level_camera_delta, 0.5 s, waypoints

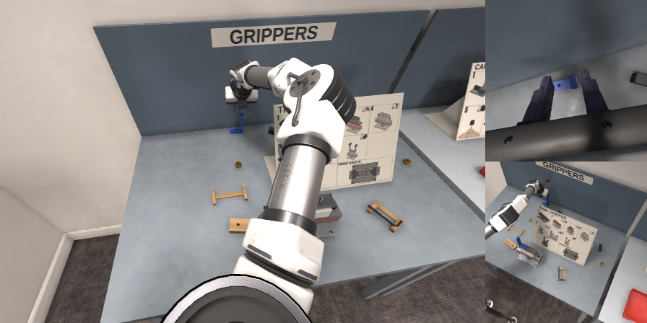R -8 495 750, -4 85 53, 100 0 8, 34. Base. Camera 625, 0 74 68, 100 0 0

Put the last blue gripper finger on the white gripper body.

R507560503500501499500 B500500500
